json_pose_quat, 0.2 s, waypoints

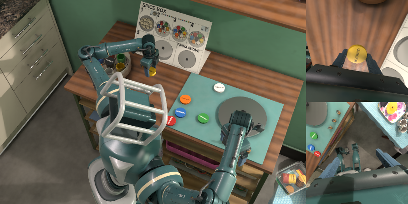R 351 -225 1131, 0 0 -100, 0 -100 0, 110. L 320 452 909, 0 0 -100, 82 57 0, 57. Base. Camera -147 -690 2348, 22 54 -81, 90 -43 -4
{"right": {"position": [0.351, -0.225, 1.131], "rotation": [0.001, -1.000, 0.001, 0.000], "gripper": 0.110}, "left": {"position": [0.320, 0.452, 0.909], "rotation": [0.000, 0.466, 0.885, 0.001], "gripper": 0.057}, "base": [0.000, 0.000, 0.000]}

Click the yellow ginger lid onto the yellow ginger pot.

{"right": {"position": [0.351, -0.225, 1.132], "rotation": [0.000, -1.000, 0.001, 0.000]}, "left": {"position": [0.291, 0.492, 0.908], "rotation": [-0.001, 0.466, 0.885, 0.001], "gripper": 0.047}}
